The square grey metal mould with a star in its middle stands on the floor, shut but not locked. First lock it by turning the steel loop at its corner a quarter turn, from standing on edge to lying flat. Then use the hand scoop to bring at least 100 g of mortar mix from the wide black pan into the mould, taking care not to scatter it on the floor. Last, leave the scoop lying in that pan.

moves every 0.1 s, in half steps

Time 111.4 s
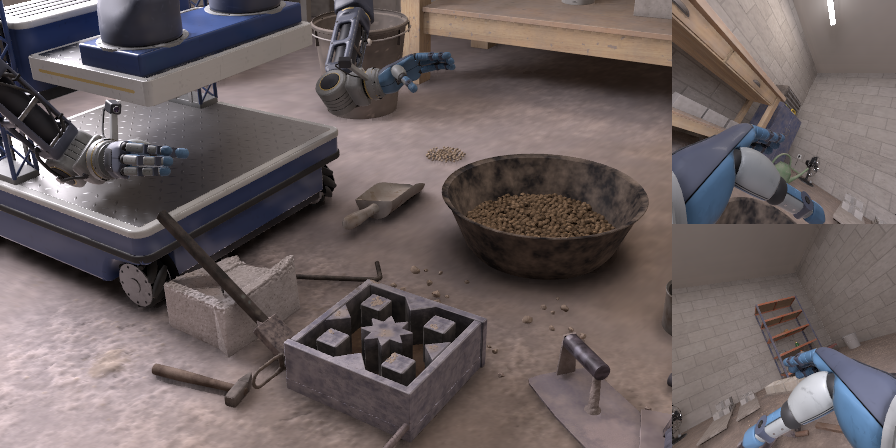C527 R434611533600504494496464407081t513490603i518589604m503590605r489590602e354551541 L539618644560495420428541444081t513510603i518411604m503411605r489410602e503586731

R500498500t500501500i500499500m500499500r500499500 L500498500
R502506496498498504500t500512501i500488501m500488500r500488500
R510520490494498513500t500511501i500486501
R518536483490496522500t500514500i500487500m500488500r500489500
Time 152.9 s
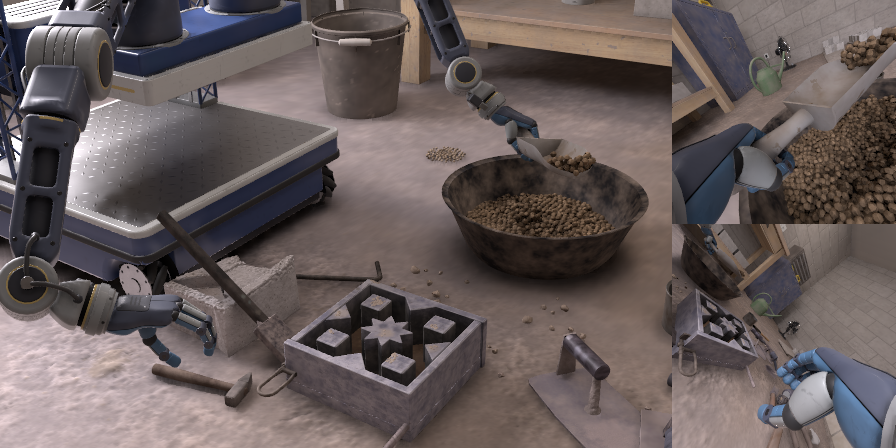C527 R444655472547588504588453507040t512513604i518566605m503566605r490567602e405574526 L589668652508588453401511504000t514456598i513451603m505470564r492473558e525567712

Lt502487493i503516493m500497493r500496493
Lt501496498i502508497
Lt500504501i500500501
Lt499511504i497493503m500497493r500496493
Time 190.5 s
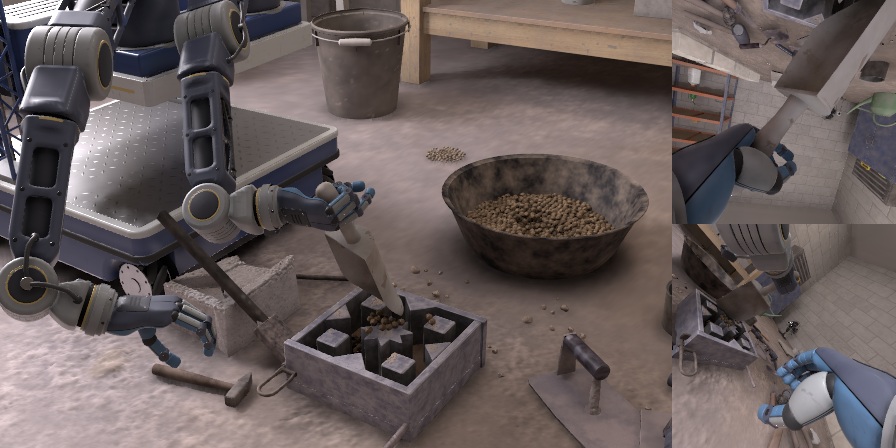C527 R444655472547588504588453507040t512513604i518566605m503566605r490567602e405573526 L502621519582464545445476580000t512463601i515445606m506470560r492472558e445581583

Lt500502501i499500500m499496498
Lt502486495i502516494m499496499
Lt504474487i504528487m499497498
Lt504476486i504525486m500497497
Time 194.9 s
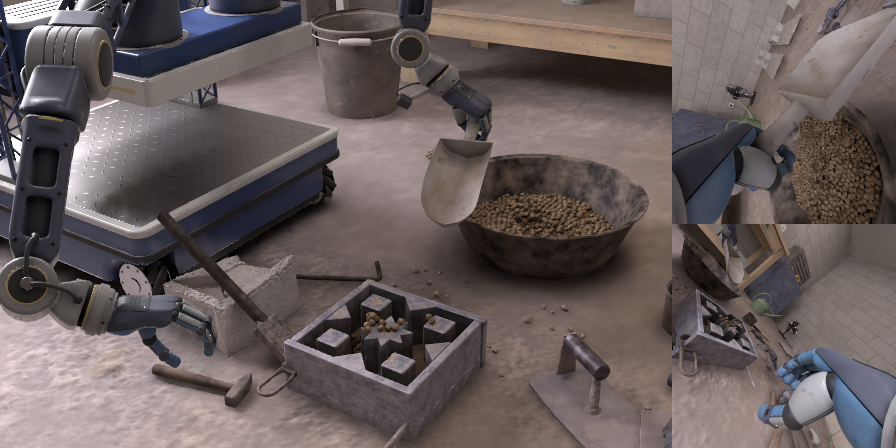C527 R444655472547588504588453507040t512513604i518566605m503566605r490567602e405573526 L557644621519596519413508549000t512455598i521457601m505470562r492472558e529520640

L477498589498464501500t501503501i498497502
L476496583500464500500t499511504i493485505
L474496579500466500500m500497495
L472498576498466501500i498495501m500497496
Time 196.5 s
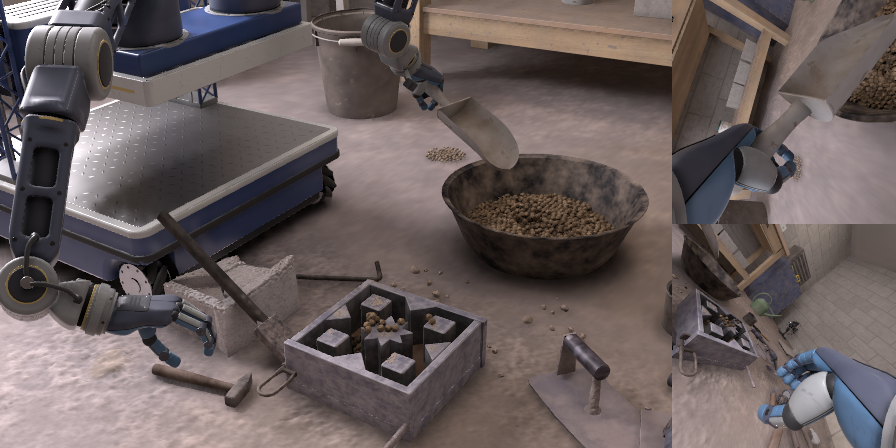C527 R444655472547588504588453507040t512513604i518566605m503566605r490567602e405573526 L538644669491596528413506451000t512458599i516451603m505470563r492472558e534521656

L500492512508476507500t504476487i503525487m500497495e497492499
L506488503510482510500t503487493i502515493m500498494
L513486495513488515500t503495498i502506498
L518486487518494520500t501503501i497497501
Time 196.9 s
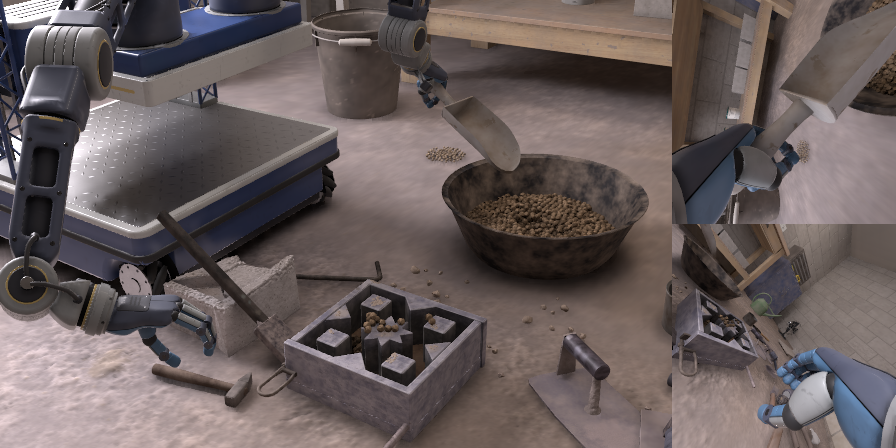C527 R444655472547588504588453507040t512513604i518566605m503566605r490567602e405573526 L539641669478591535419504441000t512456598i520457601m505470562r492472558e533519654

L524488482520496523500t499511504i493485505
L527490475521498525500
L522490478518500520500i498495501m500497496
L512494489509500511500t502492497i501510497m500496497
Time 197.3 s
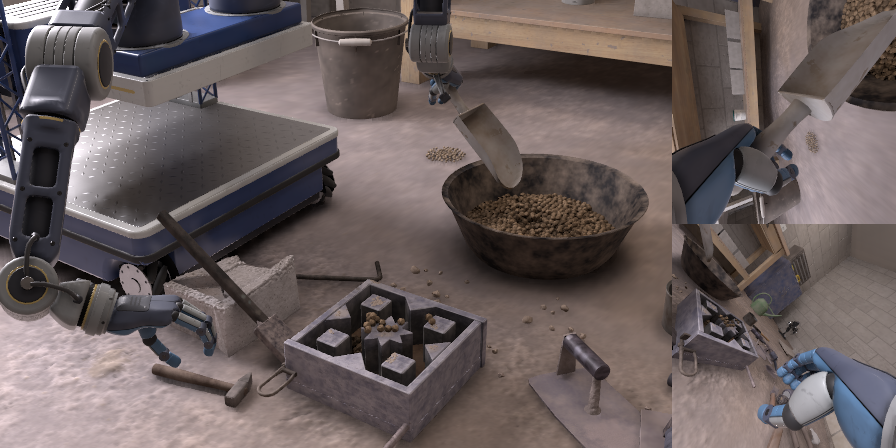C527 R444655472547588504588453507040t512513604i518566605m503566605r490567602e405573526 L544640665464580547420499440000t511465602i514444605m506470562r492472558e532521648

Lt503478489i503523490
Lt505473485i505528486m500497496
Lt503482489i501519490m500498495
Lt502492496i498509497
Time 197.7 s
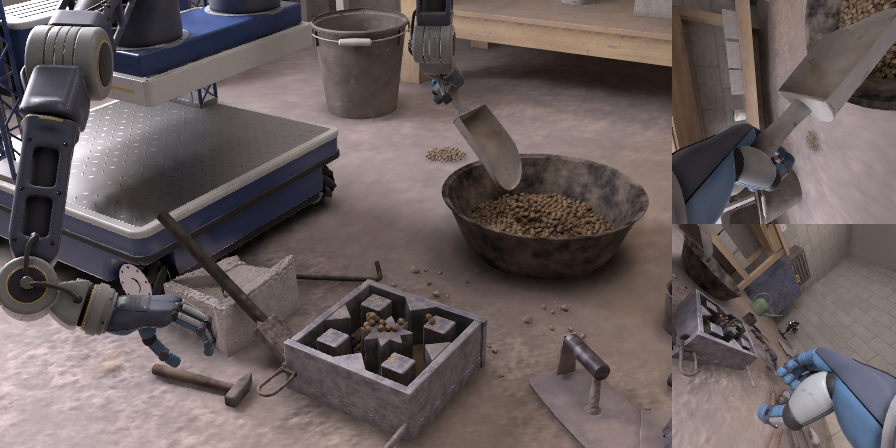C527 R444655472547588504588453507040t512513604i518566605m503566605r490567602e405573526 L544640665463580547420498440000t509456598i514454602m505470562r492472558e532522648

L502496499500502500500t503499500i501500501m500498495
L515496487509502508500t503507502i501492503m500498495
L527498475517500518500t501510503i499491503
L529500474516498521500t500508502m500497496
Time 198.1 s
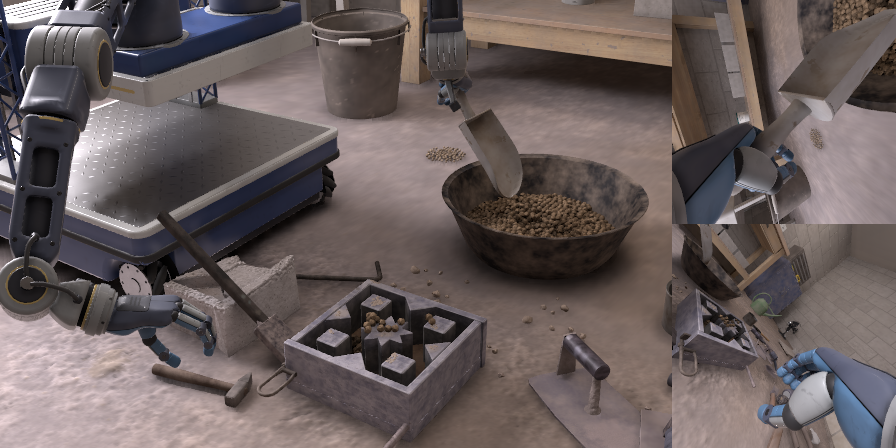C527 R444655472547588504588453507040t512513604i518566605m503566605r490567602e405573526 L547639662456572554420496440000t512463601i515445606m505470562r492472558e533525646

L521500481512500516500t501499500i500503499m500496497
L512498489507500508500t502484493i502518492
L504498495t504473485i504529485m500497496
hold
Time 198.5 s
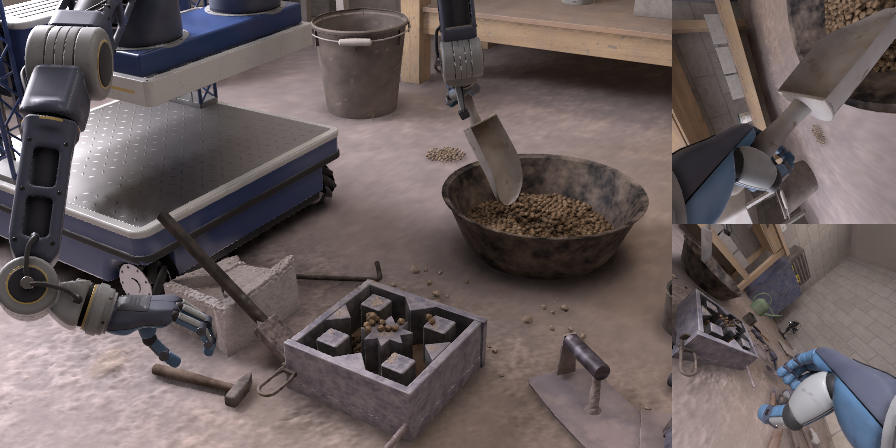C527 R444655472547588504588453507040t512513604i518566605m503566605r490567602e405573526 L550639660451566557421494440000t511456598i515452602m505470562r492472558e533529644

Lt503488493i502514494m500498494
Lt503496498i502505499
Lt501504502i499497502
Lt500510504i496489504
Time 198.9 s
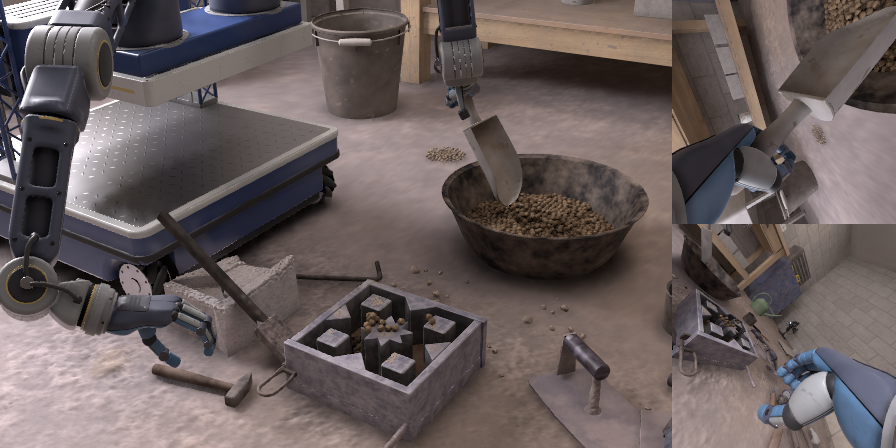C527 R444655472547588504588453507040t512513604i518566605m503566605r490567602e405573526 L550640660452566557421494440000t512459599i516450604m505470562r492472558e533529644

Li497492502m500497496
Lt500504501i499497500m500496497
Lt502488495i501515495
Lt504475487i504526487
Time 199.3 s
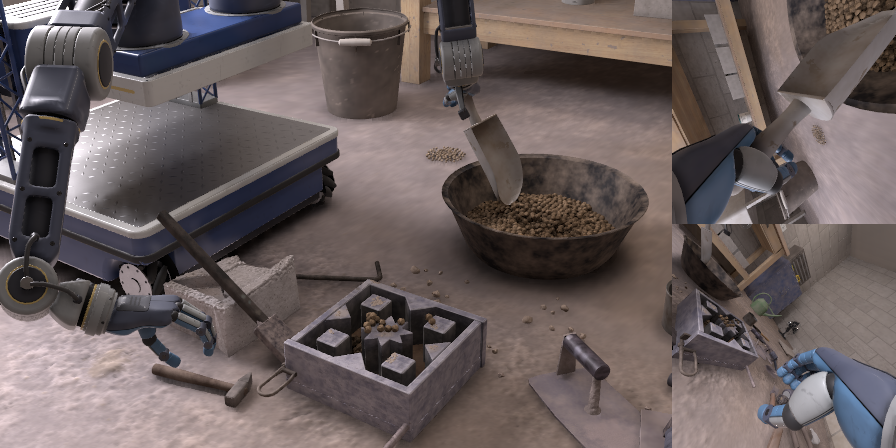C527 R444655472547588504588453507040t512513604i518566605m503566605r490567602e405573526 L550640660452566557421494440000t513459600i515451604m506470562r492472558e533529644

Lt504475486i504526486m500497496
Lt503483490i504519490m500498495
Lt502491495i503511495
Lt502499499i502503499
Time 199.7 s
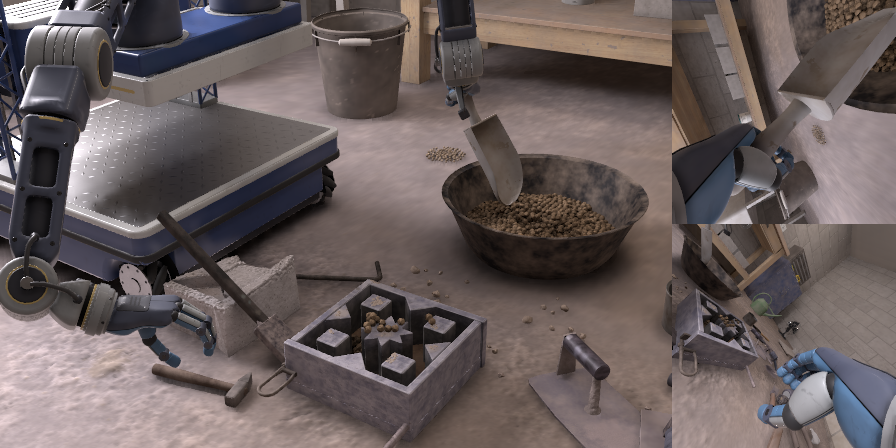C527 R444655472547588504588453507040t512513604i518566605m503566605r490567602e405573526 L550640660452566557421494440000t512456599i515451603m506470562r492472558e533529644

Lt500507502i500495502m500498494
Lt500510503i499492503
Lm500497496
Lt501496498i501506498m500496497
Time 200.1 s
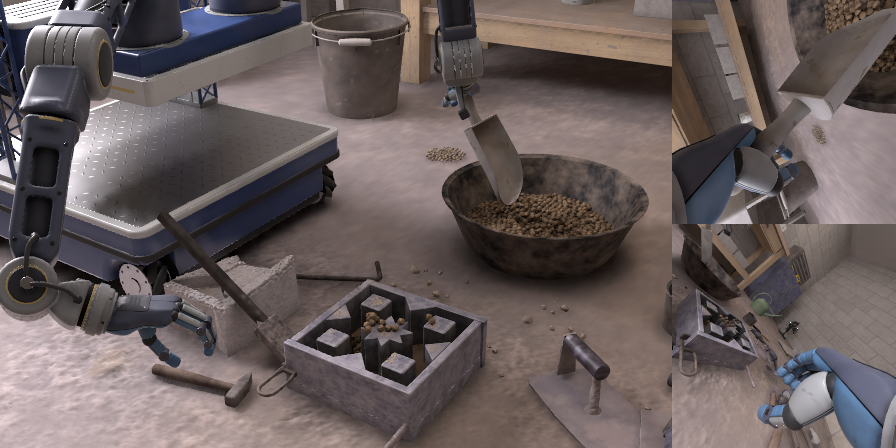C527 R444655472547588504588453507040t512513604i518566605m503566605r490567602e405573526 L550640660452566557421494440000t513465601i514443606m506470562r492472558e533529644

Lt503480491i503522491
Lt504473485i504529485m500497496
Lt503481489i502520489m500498495
Lt502492495i500511495
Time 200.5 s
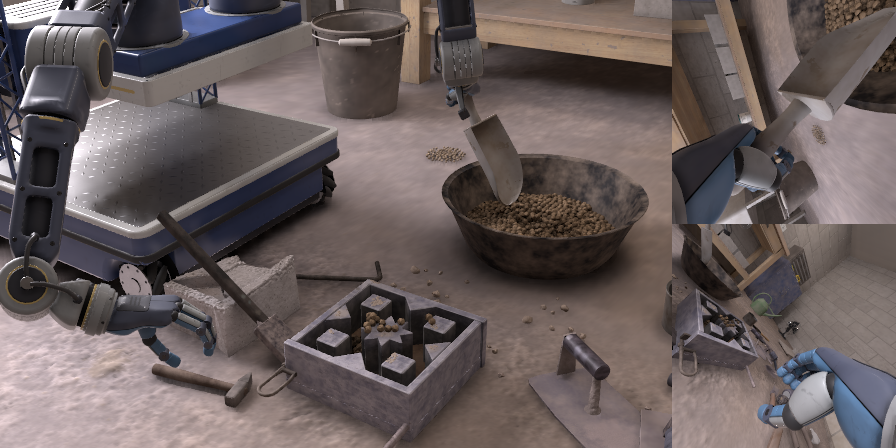C527 R444655472547588504588453507040t512513604i518566605m503566605r490567602e405573526 L550640660452566557421494440000t511456598i514452602m506470562r492472558e533529644

Lt502499500i501503500
Lt501507503i500495503m500498495
Lt500511504i498491503
Li498493502m500497496
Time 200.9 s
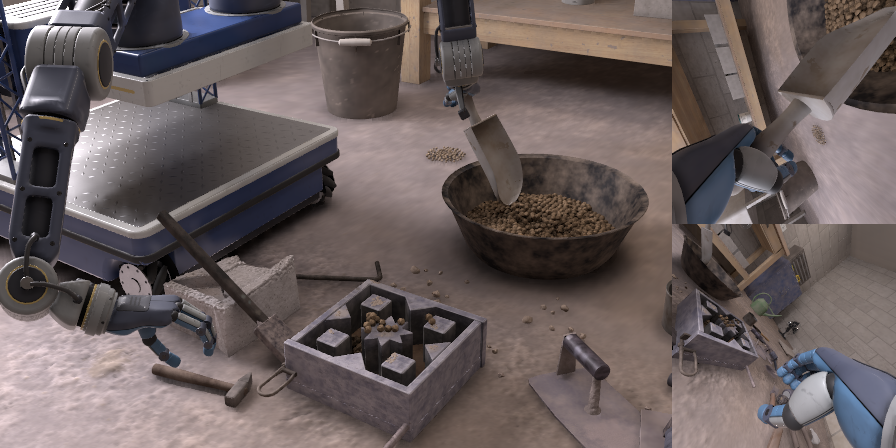C527 R444655472547588504588453507040t512513604i518566605m503566605r490567602e405573526 L550640660452566557421494440000t512463601i515444606m506470562r492472558e533529644

Lt500499500i500503499m500496497
Lt502483493i502519493
Lt504473485i504529485
Lt504477487m500497496
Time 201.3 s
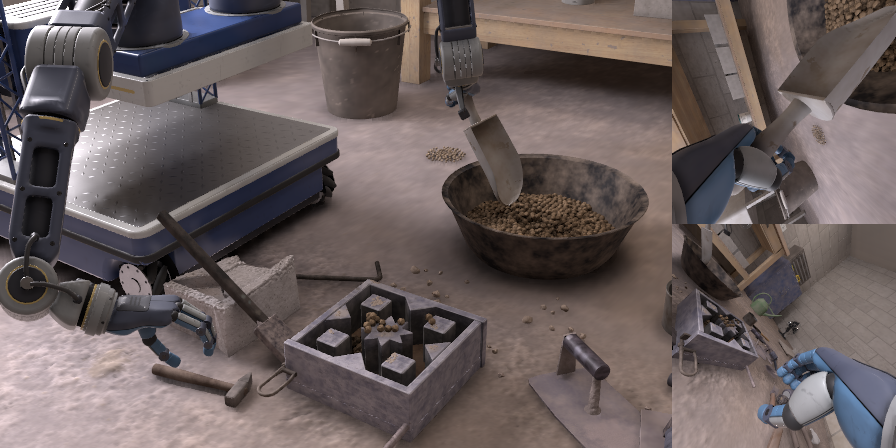C527 R444655472547588504588453507040t512513604i518566605m503566605r490567602e405573526 L550640660452566557421494440000t512456598i515452603m506470562r492472558e533529644

Lt503486492i502516492m500498494
Lt503494497i502508497
Lt502502500i502500501
Lt500510503i500492503
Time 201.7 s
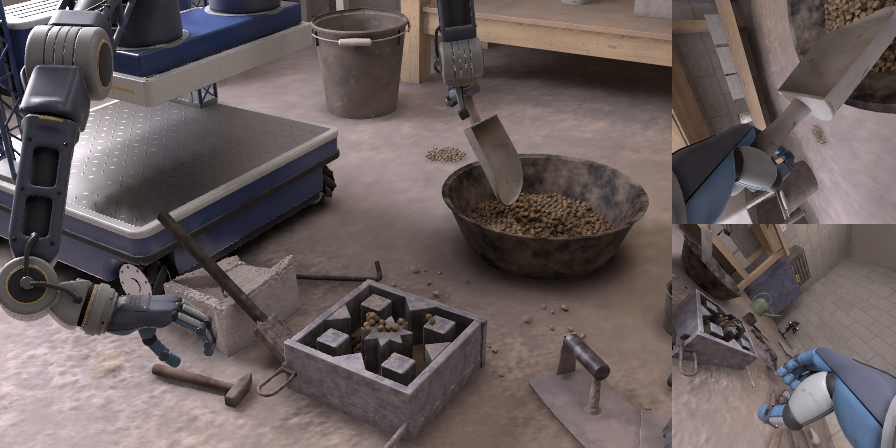C527 R444655472547588504588453507040t512513604i518566605m503566605r490567602e405573526 L550640660452566557421494440000t513458599i515450604m506470562r492472558e533529644

Li499492503
Lt500505502i499496501m500497497
Lt502489496i502514495m500496497
Lt504476488i504527487
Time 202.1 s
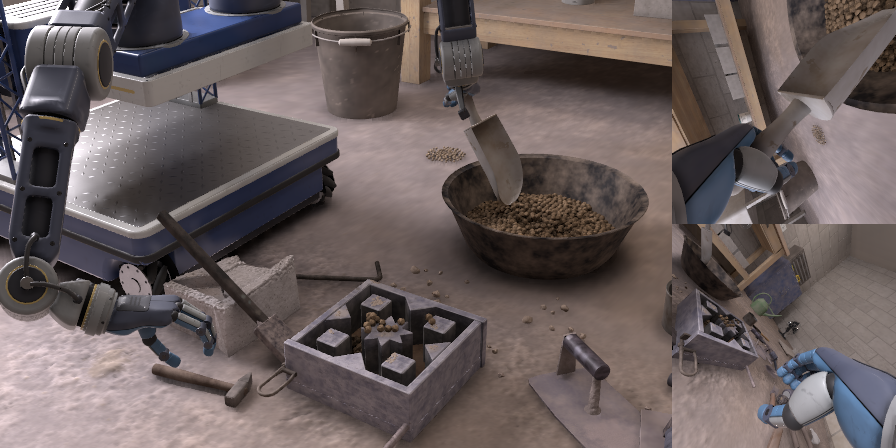C527 R444655472547588504588453507040t512513604i518566605m503566605r490567602e405573526 L550640660452566557421494440000t513459600i515450604m506470562r492472558e533529644

Lt504475485i504527485m500497496
Lt502485491i503517491m500498495
Lt501494497i502509497
Lt500502500i501501500
Lt500510503i500492503m500498494
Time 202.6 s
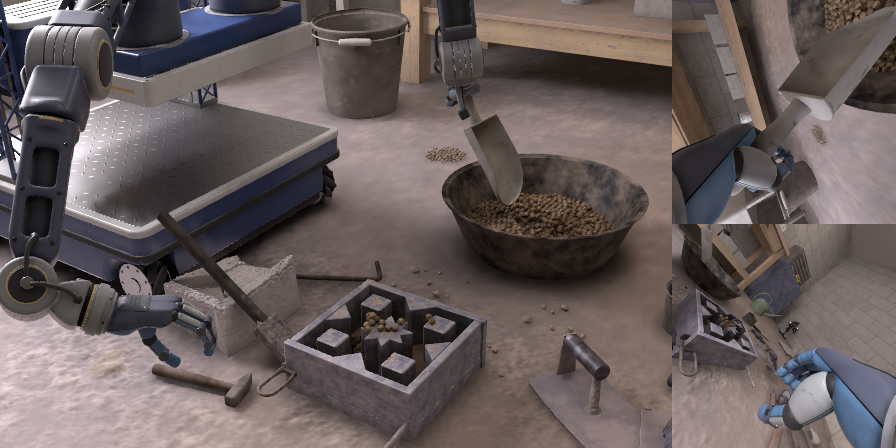C527 R444655472547588504588453507040t512513604i518566605m503566605r490567602e405573526 L550640660452566557421494440000t513457599i514450604m506470562r492472558e533529644

Lt500510503m500498495
Lt500506502i500496501m500497497
Lt501489496i502514495m500496498
Lt503475488i504527488m500496497
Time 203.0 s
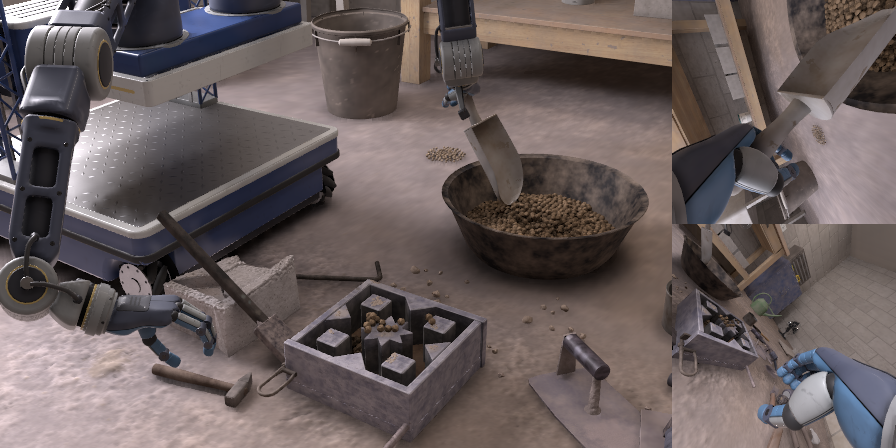C527 R444655472547588504588453507040t512513604i518566605m503566605r490567602e405573526 L550640660452566557421494440000t513463601i514447605m506470562r492472558e533529644

Lt504474486i504526486m500497496
Lt503485492i503517492m500498494
Lt501494497i502509497
Lt500502500i501501500
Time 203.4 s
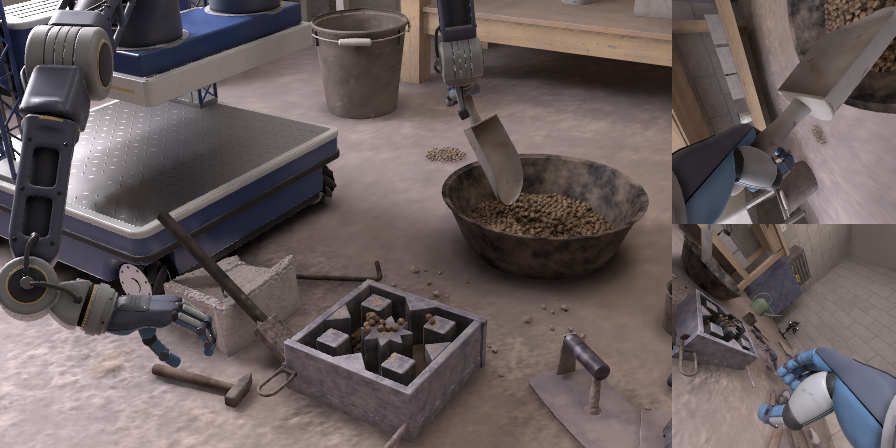C527 R444655472547588504588453507040t512513604i518566605m503566605r490567602e405573526 L550640660452566557421494440000t514456599i513451603m506470562r492472558e533529644

Lt499510503i500492503
L500500500t499510503
L505508497t499507502i499495501m500497497
L509520492t501491497i501512496m499496497
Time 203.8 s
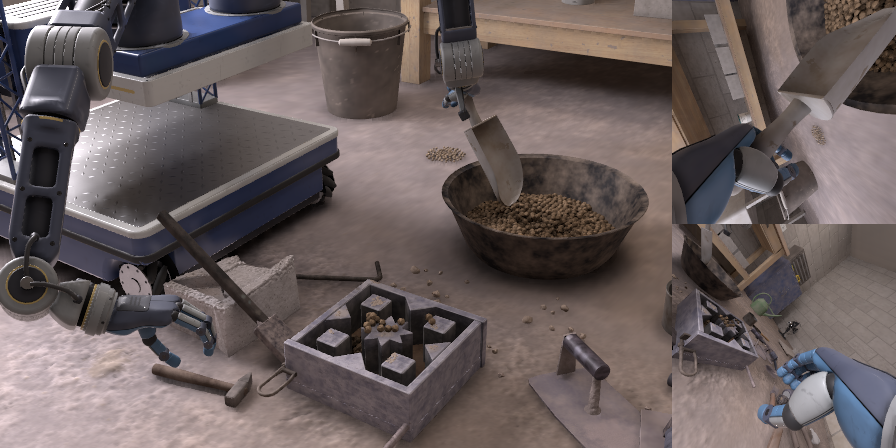C527 R444655472547588504588453507040t512513604i518566605m503566605r490567602e405573526 L550640660452566557421494440000t512466602i513443606m506470562r492472558e534530644

L512534489500500500500t504477489i504525488
L514542485503500501500t504473485i505528485m500497496
L516546484503500501500t503483490i504518491m500498495
L518548483t501492496i502511496
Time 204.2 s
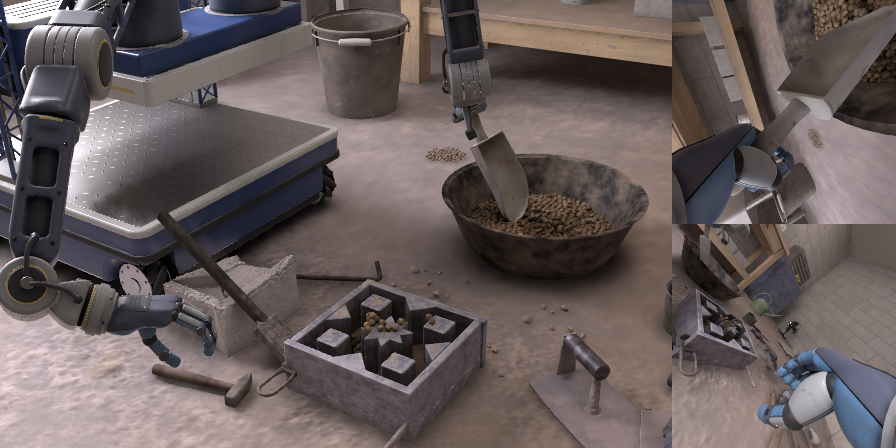C527 R444655472547588504588453507040t512513604i518566605m503566605r490567602e405573526 L553649657451565558421495439000t514455598i514451603m506470562r492472558e534541641

L516546484499500498500t500501500i501503500
L517542481496500498500t499509503i500494503m500498495
L517536481492500493500t499510503i500492503
L519532480490502490500i499494501m500497497
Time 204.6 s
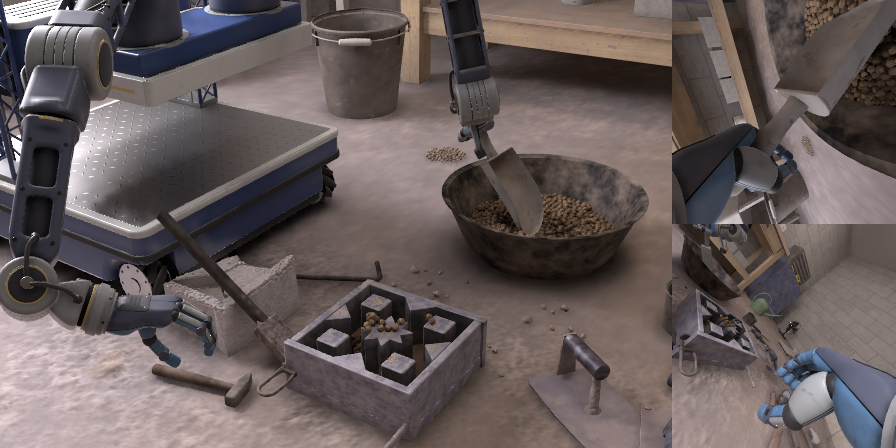C527 R444655472547588504588453507040t512513604i518566605m503566605r490567602e405573526 L557658654453568556421496438000t513462601i513445606m506470561r492472558e534549639

L520530479489502488500t501493497i502511496m500496498
L520532479489502488500t503478489i504525489
L522532478489502488500t504474485i505528485m500497497
L523534475487502489500t502483490i503517491m500498495
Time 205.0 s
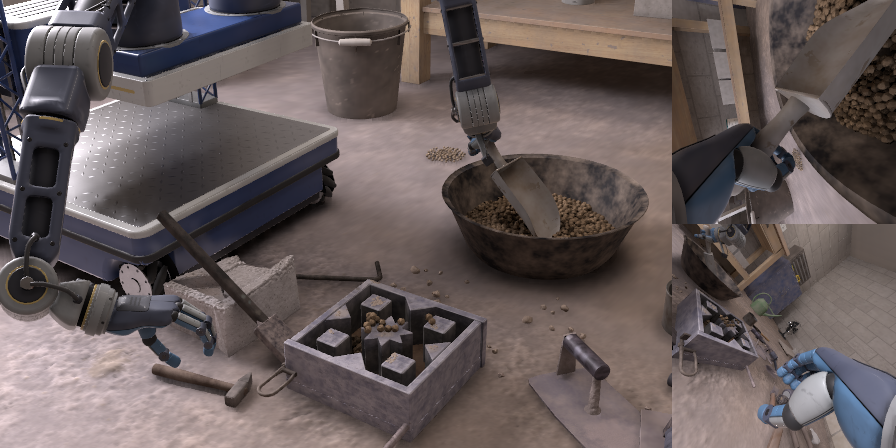C527 R444655472547588504588453507040t512513604i518566605m503566605r490567602e405573526 L561664650461577550421499439000t514456598i514452603m506470562r492472558e534553638

L523534475488502486500t501492496i502510496
L526536476488500486500t500501500i501502500m500498495
L524538477487500485500t499509503i500494503m500498495
L520540479484500484500t499510503i499492503
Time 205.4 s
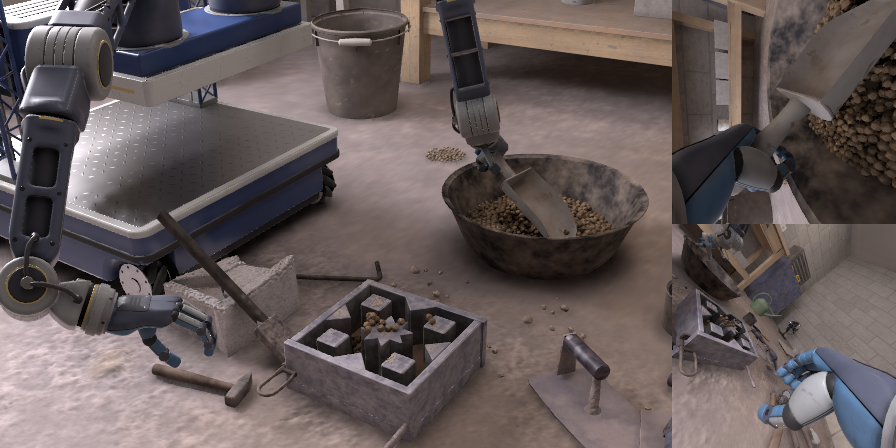C527 R444655472547588504588453507040t512513604i518566605m503566605r490567602e405573526 L566672646470586541421502439000t514459599i514449604m505471561r492472558e534557638

L512544484481502479500m500496497
L506548490479502475500t501492497i501509496m500495498
L504548491477500472500t503478489i503524488
L507546489474500471500t504473485i505528485m500497497
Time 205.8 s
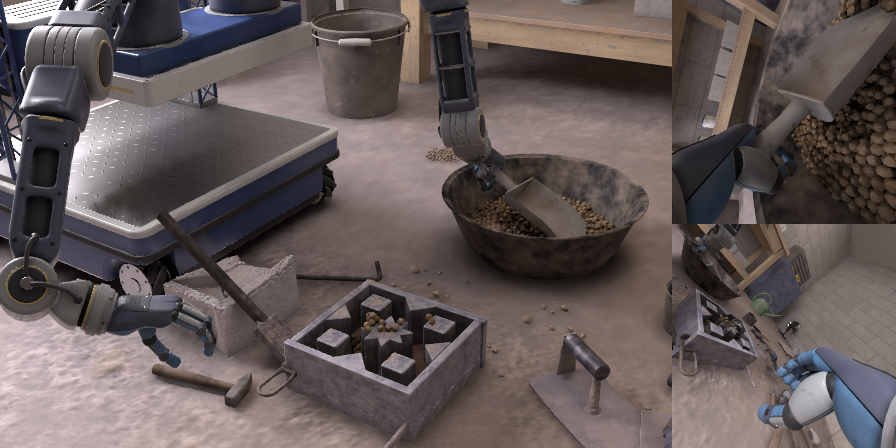C527 R444655472547588504588453507040t512513604i518566605m503566605r490567602e405573526 L567682645488596527421507439000t514458599i518452603m505470562r492472558e533562636

L513542486474500471500t502483491i499517491m500498495e494536497
L520536482474500471500t502496498i496501500e494536501
L521526481475500473500t502503501i498494503
L522516478478500473500t502510504i498486506m501497495
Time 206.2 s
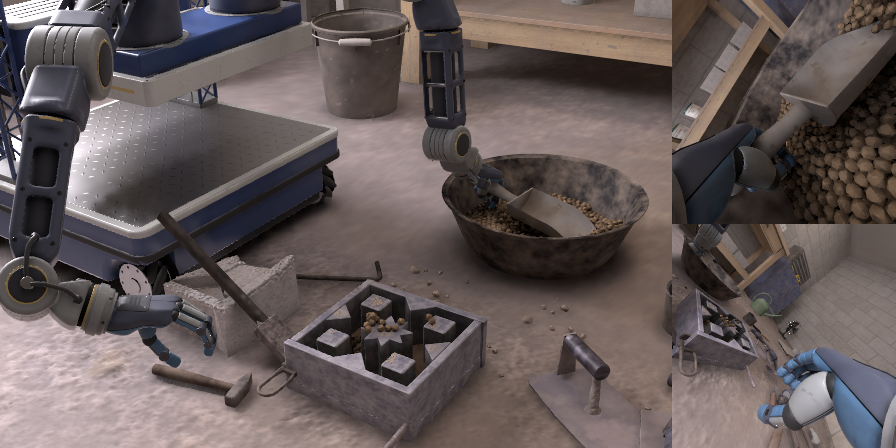C527 R444655472547588504588453507040t512513604i518566605m503566605r490567602e405573526 L570691642507599509423511437000t510455598i516457601m504470562r492472558e531569636

L527508478479500475500t502506503i498491504
L525500479480500477500t504492497i501508497m501496495
L522486483484500479500t505478487i504525486
L519472485487500485500t504478487m501496495
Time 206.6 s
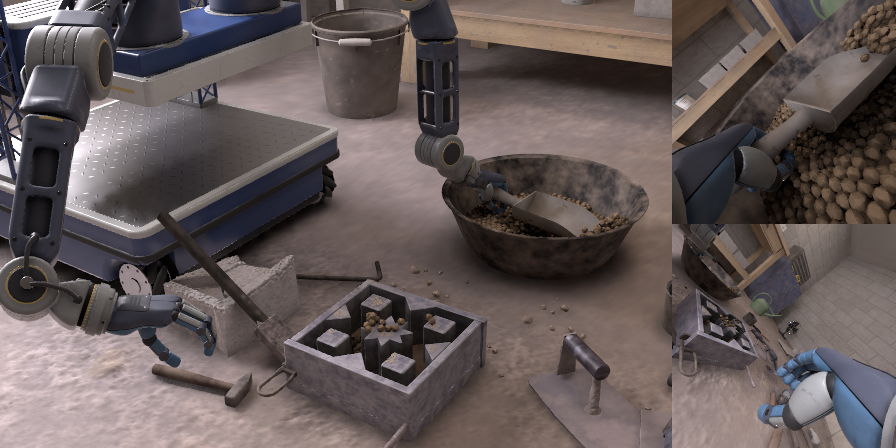C527 R444655472547588504588453507040t512513604i518566605m503566605r490567602e405573526 L574692639523597496425515436000t512457599i515452603m505471563r492472558e531572637

L515462489490498490500t504481489
L510456494492498491500i505520489r500496494
L505452497495498491500t505481489m501497494
L499446503498500497500t505481489i504521488
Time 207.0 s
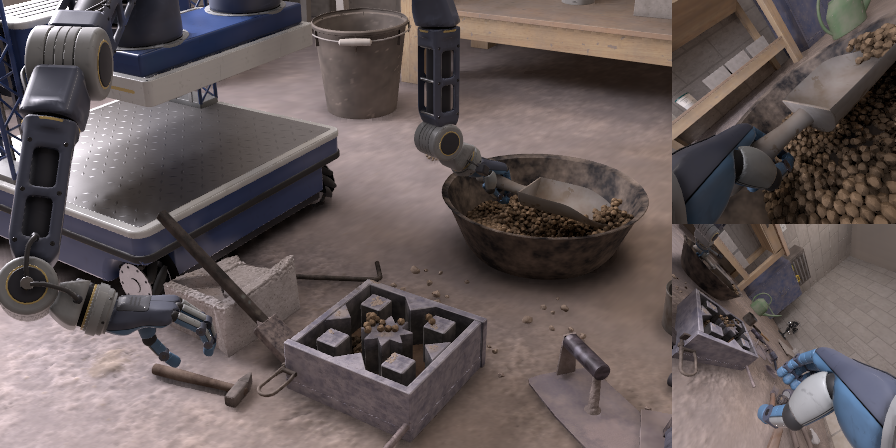C527 R444655472547588504588453507040t512513604i518566605m503566605r490567602e405573526 L576685637528596492426516435000t511456599i514452603m505470563r492473558e532565637

L485430513507500508500t505480489i504522488
L471414526515500519500t505481489i505521489
L471406526521500525500t504488493i503515493e499394494
L477406520525500527500t502495497i501507498e492398493
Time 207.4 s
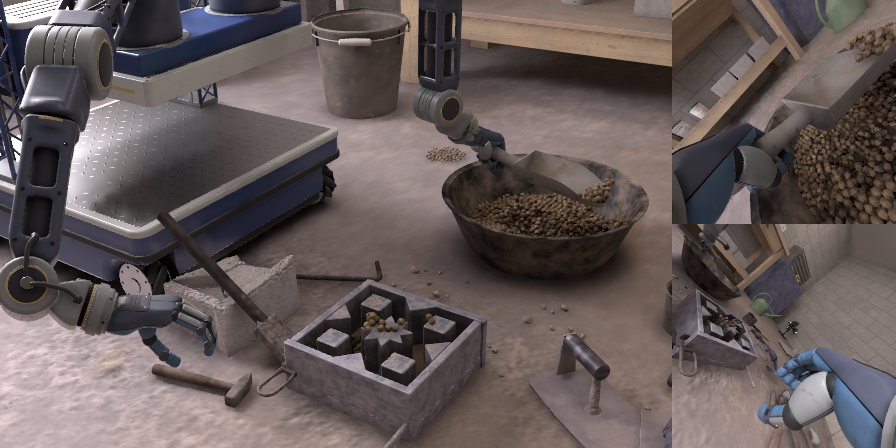C527 R444655472547588504588453507040t512513604i518566605m503566605r490567602e405573526 L571668641516599502424514436000t512455599i518452603m505470563r492473558e533546635

L490412510526498529500t501503501i497498501
L500418500526498529500t499511504i492488504
L509424492524500530500t500509503
L514430485522500527500i498497501m500496496
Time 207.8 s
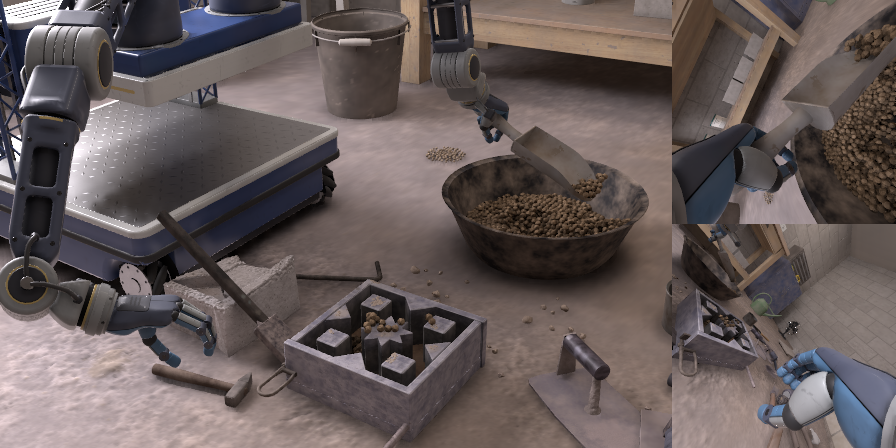C527 R444655472547588504588453507040t512513604i518566605m503566605r490567602e405573526 L569651643494598521422509438000t513463601i514445606m506471563r492473558e530530633

L512446489515500519500t501491496i501512496
L502468496t503477489i504525489m500496496
L493498508491500489500t504474485i505528485m500496495
L484524516479500475500t503482490i505519490m500497494
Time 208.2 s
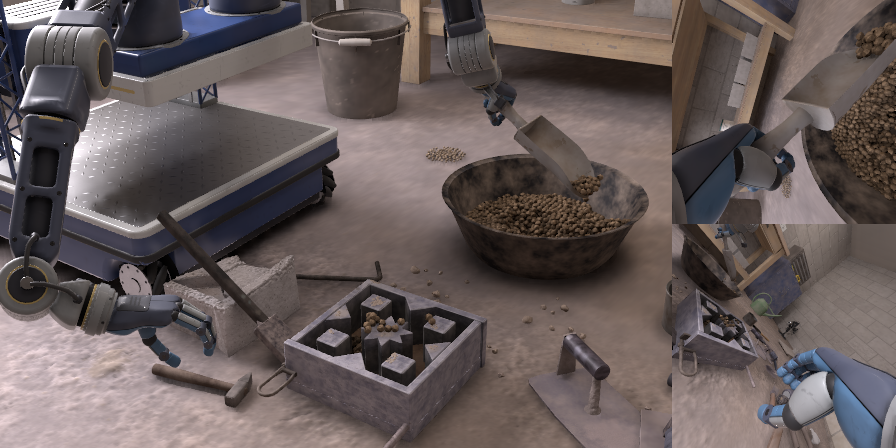C527 R444655472547588504588453507040t512513604i518566605m503566605r490567602e405573526 L570645642488596526421507439000t513456599i513451603m505470563r492473558e529526634

L479538516473500469500t501491495i503512495
L482540513472500468500t500500499i502504499e507524500
L487542510472500468500t499508502i500495502
L493542508470500469500t499509503i499493503
